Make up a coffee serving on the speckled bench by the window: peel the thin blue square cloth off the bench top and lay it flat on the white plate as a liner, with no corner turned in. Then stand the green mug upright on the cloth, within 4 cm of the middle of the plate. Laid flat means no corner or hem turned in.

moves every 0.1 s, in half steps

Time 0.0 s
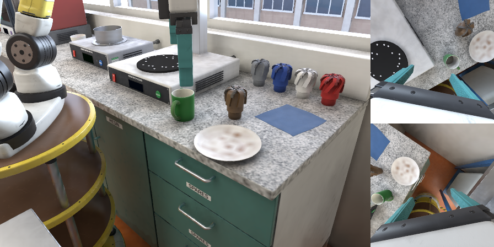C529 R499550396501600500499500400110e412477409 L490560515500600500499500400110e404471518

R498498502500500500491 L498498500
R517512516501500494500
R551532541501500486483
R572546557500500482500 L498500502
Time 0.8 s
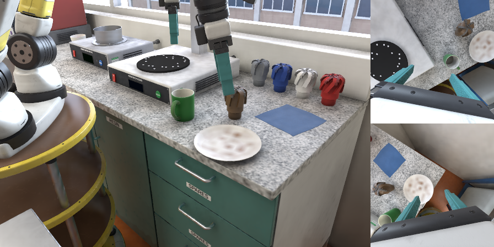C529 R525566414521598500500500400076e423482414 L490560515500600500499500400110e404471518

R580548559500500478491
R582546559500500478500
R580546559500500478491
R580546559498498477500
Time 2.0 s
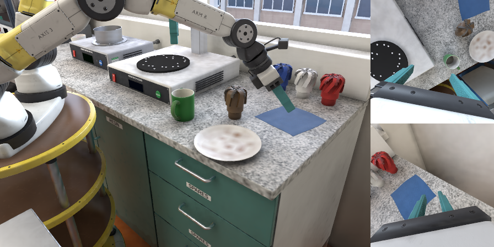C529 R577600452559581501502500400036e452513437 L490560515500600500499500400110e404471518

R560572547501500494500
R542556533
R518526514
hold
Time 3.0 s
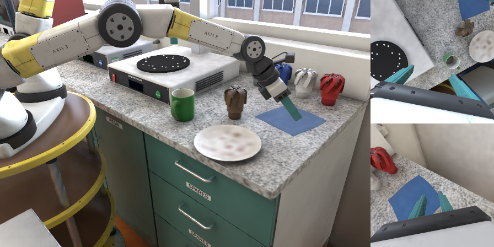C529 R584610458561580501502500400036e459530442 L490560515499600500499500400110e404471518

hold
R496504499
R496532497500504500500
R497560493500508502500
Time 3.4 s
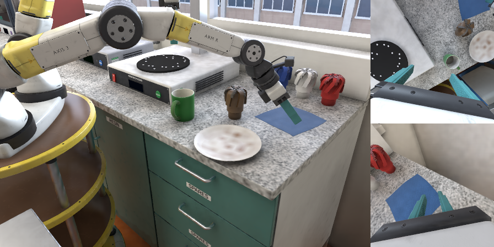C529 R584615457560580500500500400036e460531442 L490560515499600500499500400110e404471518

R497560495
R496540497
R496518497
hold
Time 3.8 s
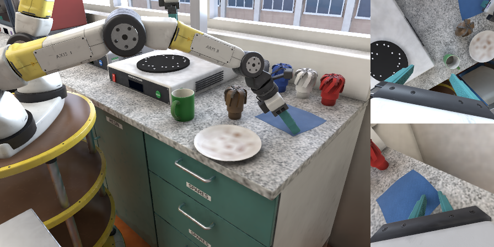C529 R584621457560580499498500400036e461537444 L490559515500600500499500400110e404471518

hold
R494508499500500500490
hold
hold
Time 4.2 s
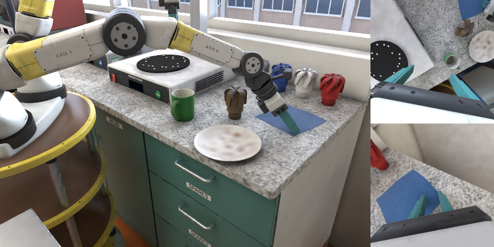C529 R584621457561579499498500400036e461536444 L490560515499600500499500400110e404471518

hold
hold
hold
R494508499500500502492
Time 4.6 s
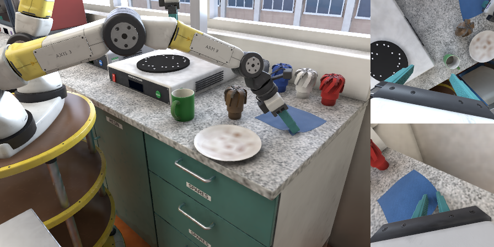C529 R584621457561579499498500400019e461536444 L490560515499600500499500400110e404471518

hold
hold
hold
R496508499500500502491
hold
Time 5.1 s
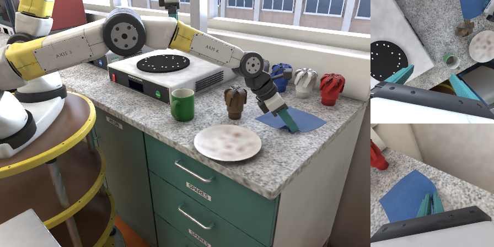C529 R584621457561579499498500400008e461536444 L490560515499600500499500400110e404471518

hold
hold
R494508499502500502495
hold
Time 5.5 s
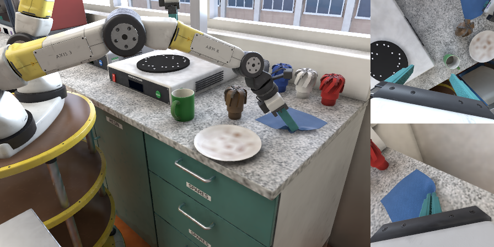C529 R584621457561580499498500400003e461537444 L490560515499600500499500400110e404471518

hold
hold
hold
R489472496500504502500
R481440492500510502500
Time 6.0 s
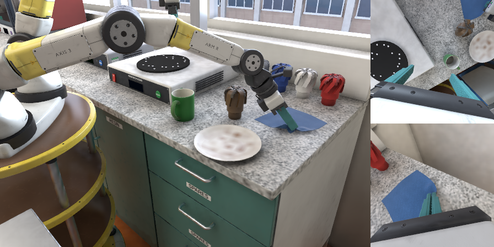C529 R583617456560580498496500400003e460535444 L490560515499600500499500400110e404471518

R470432488500520502500
R455456481501530506500
R446478477500534508500
R442490474502534511500
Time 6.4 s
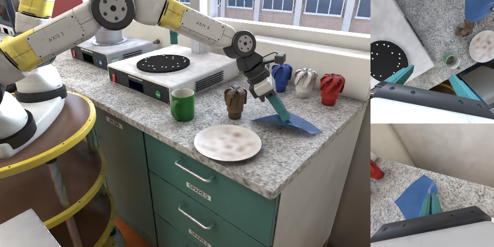C529 R574610452555583486475501403003e455523449 L490560515499600500499500400110e404471518

R438496473502534513500
R434498472503534513500
R428502473505534513500
R424500470505532513500
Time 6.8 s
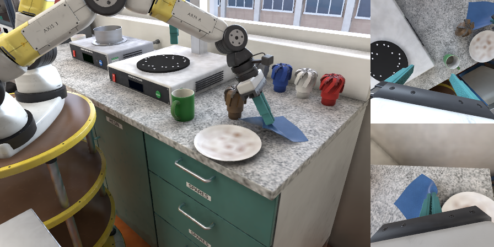C529 R559610447542588477451500413003e450515453 L490560515499600500499500400110e404471518

R415500466505532513500
R407498465508532512500
R403498464505530507500
R401500466502526502500
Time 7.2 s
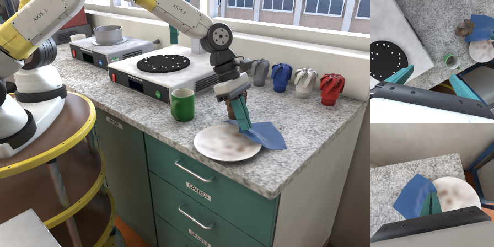C529 R539610439531591473433501426003e443505454 L490560515499600500499500400110e404471518

R399500467500522502500
R401498466500518502500
R403500466500516502500
R404504468500514502500
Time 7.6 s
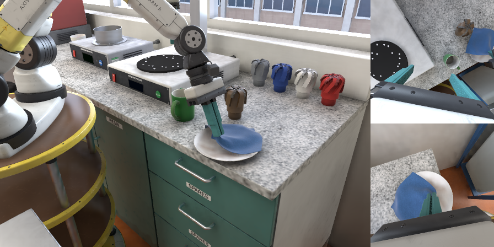C529 R518610432527591469424500435003e432493457 L490560515499600500499500400110e404471518

R408508469500512500500
R420508472500510500500
R450506484
R483502494
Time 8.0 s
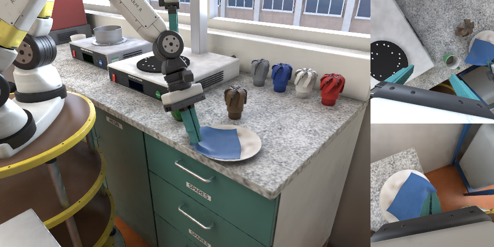C529 R505612428526591468420501439003e425488458 L490560515499600500499500400110e404471518

hold
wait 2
R498498500500500500528
hold
hold
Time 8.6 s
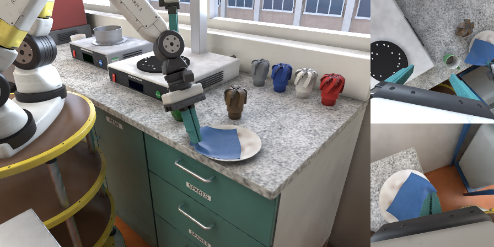C529 R505612428525591467420500440003e425488458 L490560515499600500499500400110e404471518

hold
hold
hold
R502498500
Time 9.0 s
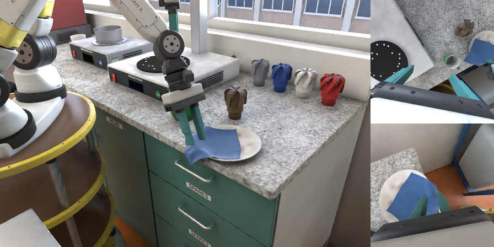C529 R505612428525591467420500440031e425488458 L490560515499600500499500400110e404471518

R524500511505500503500
R549504522509500508500
R560510525510500510500
R560516525513500509500
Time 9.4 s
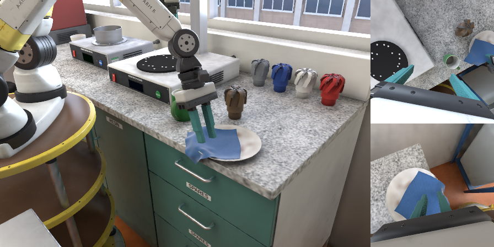C529 R514613432520594472420499440031e432492454 L490560515500600500499500400110e404471518

R552526523514500509500
R543534519513500509500
R524534511509500504500
R512528502
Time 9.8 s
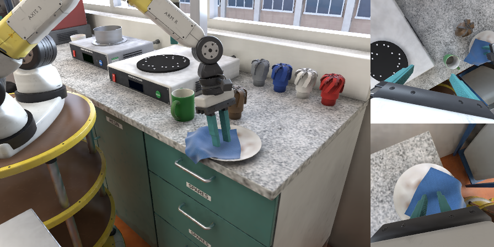C529 R524620436514597480420499440031e442501449 L490560515500600500499500400110e404471518

R523514498
R541508498
R553508499500500500497
R551504498500500500509
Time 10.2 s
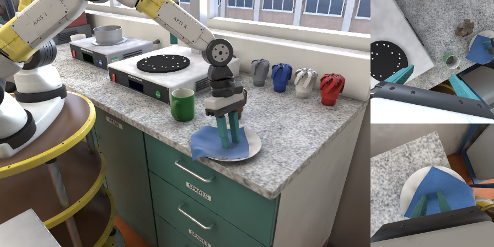C529 R530621436515597481420500440031e447508448 L490560515500600500499500400110e404471518

R534478495498498498490
R512444492498494498503
R495412483500486498500
R482404470500480500509
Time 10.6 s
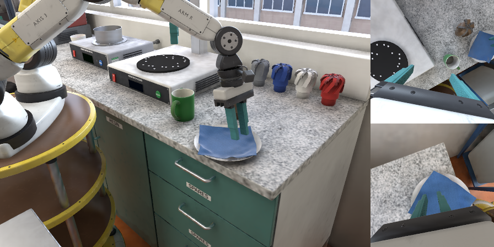C529 R536610434516597481423500436030e446505445 L490560515499600500499500400110e404471518

R468410455500478500500
R456422446500478500537 L499502494500498498500
R448436436500478500500 L504524468501484496500
R441448429500478500519 L512548441502470492500
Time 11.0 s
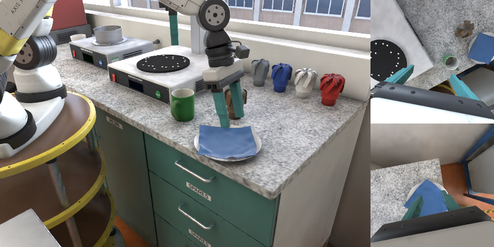C529 R527593423520597484435500424058e434490435 L490562512501600500505500400110e405471518

R437454426500480502500 L514560429502464490500
R435456428500482502517 L512560431502464488500
R435458428500480502500 L511564435502468490500
R435458428500480500517 L512572441502474492500
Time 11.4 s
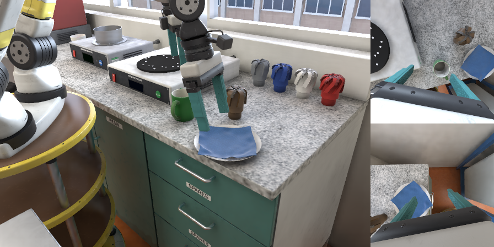C529 R514584407521597487448500415093e420479424 L494576497507600503530501405110e409473511

R437460426500482500500 L511584445499484494500
R441462431500482502500 L506586452
R462476458 L502556472
L500518492
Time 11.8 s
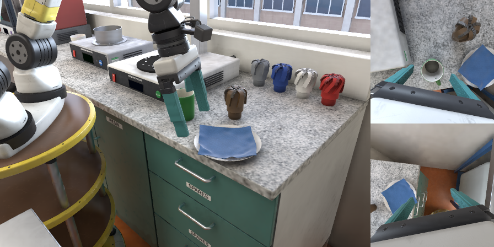C529 R503577393523597490459500409110e408473416 L495592487509600504537500407110e417477504

R498498502500500500500
hold
hold
hold
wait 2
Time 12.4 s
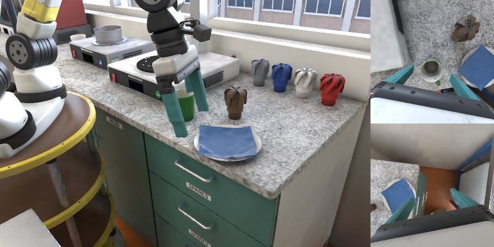C529 R502577393523597490459500409110e408473415 L496592487509599503537500407110e417477505

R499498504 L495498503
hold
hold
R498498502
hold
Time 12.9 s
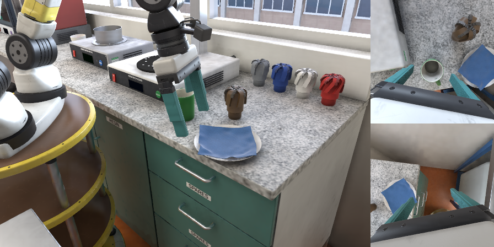C529 R503577394523597490459500409110e409473416 L495592487510599503537500407110e417477505

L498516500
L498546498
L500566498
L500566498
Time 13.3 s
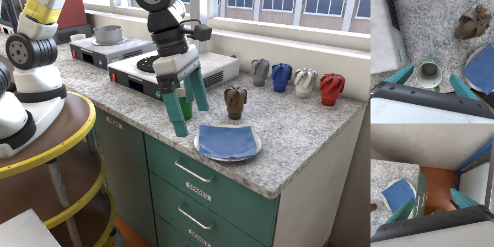C529 R503577394523597490459500409110e408473416 L496602487509600504537500407110e421480503

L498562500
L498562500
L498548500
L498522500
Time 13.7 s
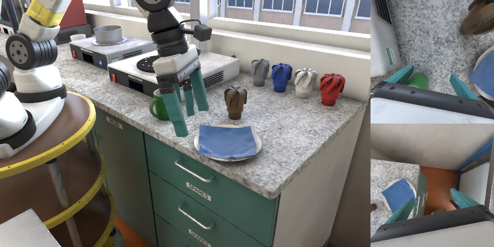C529 R503577394523597490459500409110e408473416 L496614487509600503537500407110e428484501

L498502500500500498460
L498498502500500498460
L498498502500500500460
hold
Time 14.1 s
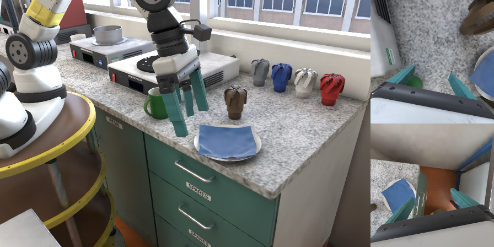C529 R503577394523597490459500409110e408473416 L496614487510599504537500407092e428484501

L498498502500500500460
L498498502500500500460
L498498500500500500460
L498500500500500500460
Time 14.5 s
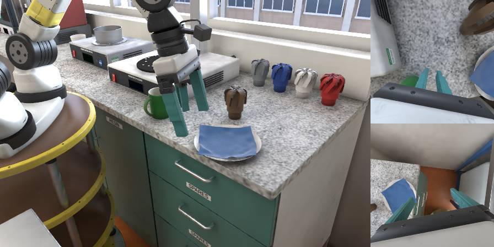C529 R503577394523597490459500409110e408473416 L496614487509599504537500407014e428484501

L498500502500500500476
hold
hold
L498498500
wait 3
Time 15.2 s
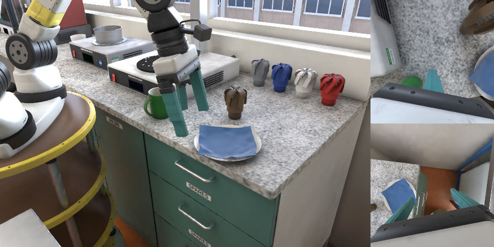C529 R503577394523597490459500409110e408473416 L496614487509599504537500407000e428485501

L498456502500496500540
L496412501500490500540
L489396504500488500540
L478408508500486500540
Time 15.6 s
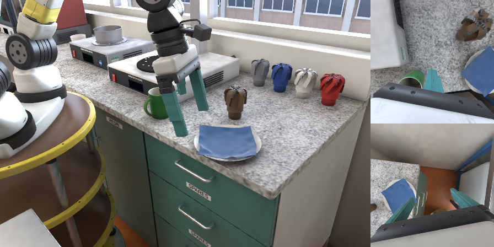C529 R503577394523597490459500409110e408473416 L494597487509599504543500410010e420479502

L454440513500478500540
L433472519500470500540
L418494524500466500540
L415504526500468500540
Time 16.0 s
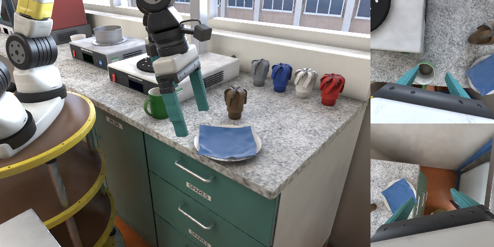C529 R503577394523597490459500409110e409473416 L480591492509599506562499422090e407471505

L443504517500480502530
hold
hold
L498500500
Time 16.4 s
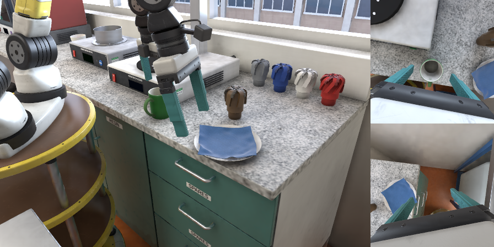C529 R503577394523597490459500409110e409473416 L475592493508600506567500426110e403470507

L496504501
L498530502
L500558500
L500568500
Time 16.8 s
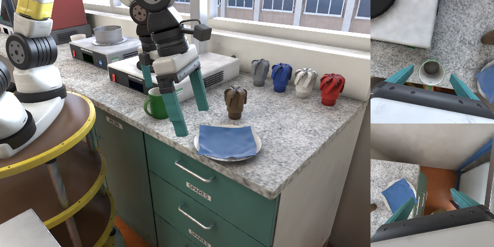C529 R503577394523597490459500409110e409473416 L475600493507600506567500425110e407471505

L500564502
L497562504500500498500
L497556504
L498534502
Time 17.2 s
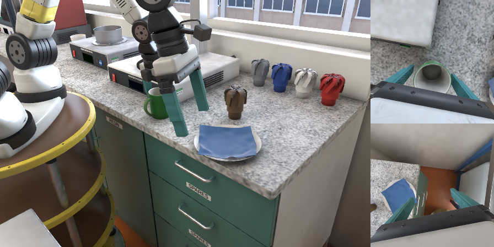C529 R503577394523597490459500409110e408473416 L475613493508599507567500425110e416476501

hold
hold
L498498500500500500460
L498500500500500500460
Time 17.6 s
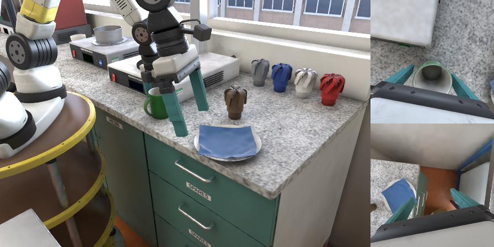C529 R503577394523597490459500409110e408473416 L475614493508599507567500425110e417477500

L498500500500500500460
L498498502
L498498502500500500460
L498498502500500500490
L498498502500500500490
L498498500500500500490
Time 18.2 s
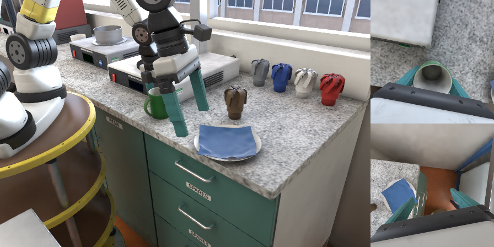C529 R503577394523597490459500409110e409473416 L475614493508599507567500426079e417477500

hold
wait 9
L500464498
L501428496
L503412495
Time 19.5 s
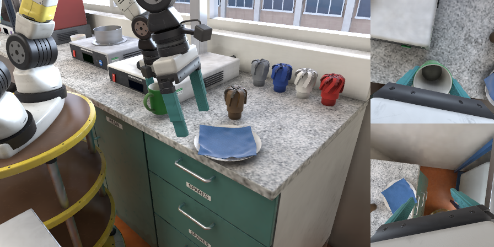C529 R503577394523597490459500409110e408473416 L476607493508599507567500425079e412474502

L508418491
L507450493
L500482498
hold
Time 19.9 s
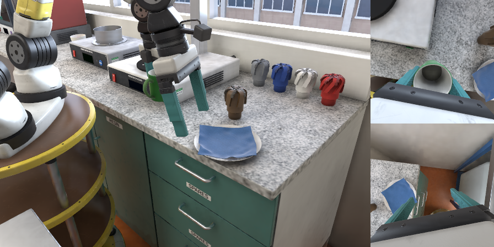C529 R503577394523597490459500409110e409473416 L477596491507599507567500425079e406471504

hold
L529500469500512500500
L560502437500522500500
L571502423500526500500
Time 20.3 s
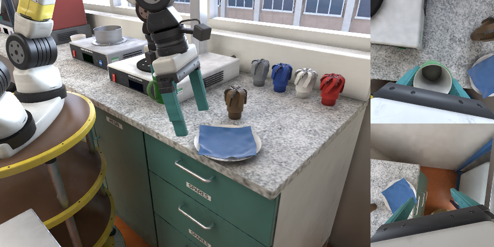C529 R503577394523597490459500409110e409473416 L483596485507600507560501420079e412474501

L570500425498526498500
L568500426498526498500
L568502428498526498500
L570502428498526498500
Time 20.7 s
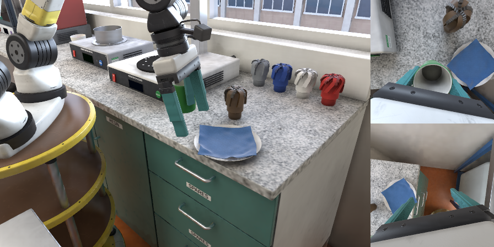C529 R503577394523597490459500409110e408473416 L498597468509599505543500410079e423482493

L570502426500526500500
L568502426500526500500
L570502426498526498500
L570504428498526498500
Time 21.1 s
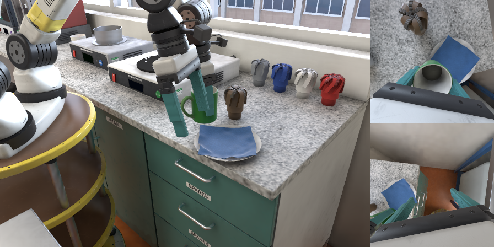C529 R503577394523597490459500409110e408473416 L514598452510600503525500403079e435494485

L567510432498524498500
L559528441498516498500
L544540454500508500500
L524528474
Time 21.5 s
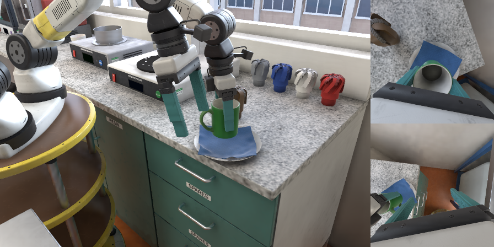C529 R503577394523597490459500409110e408473416 L527604439509600502512500401079e445510477

L506508493498500498500
hold
hold
hold
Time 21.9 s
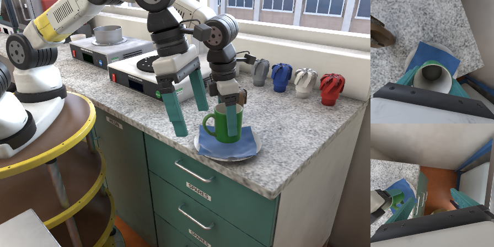C529 R503577394523597490459500409110e408473416 L528606438510599501512500401079e446511476

hold
L499496504
hold
hold
hold
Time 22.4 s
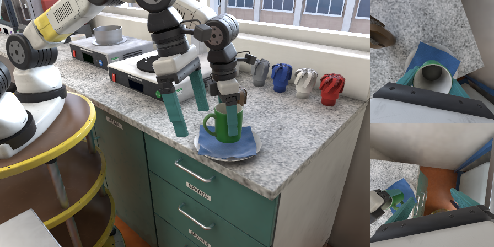C529 R503577394523597490459500409110e408473416 L528606438510599501512500401079e446512476

L498510502
L497522504
L497528504
L499526504500500500531
